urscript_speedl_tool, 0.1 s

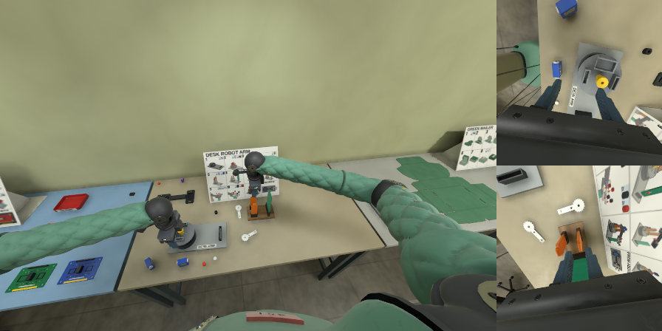R 29 679 516, 0 100 0, -10 0 99, 24. L -300 705 302, 0 100 0, -7 0 100, 65. Base. Camera 843, 0 69 72, 100 0 0

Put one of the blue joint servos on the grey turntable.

speedl(in_tool([0.000, 0.000, 0.000, 0.00, 0.00, 0.00]), a=5) # right
rq_move(200) # right
speedl(in_tool([-0.001, -0.034, 0.008, -0.02, 0.00, -1.15]), a=5) # left
rq_move(103) # left
set_base([0.000, 0.000, 0.00])
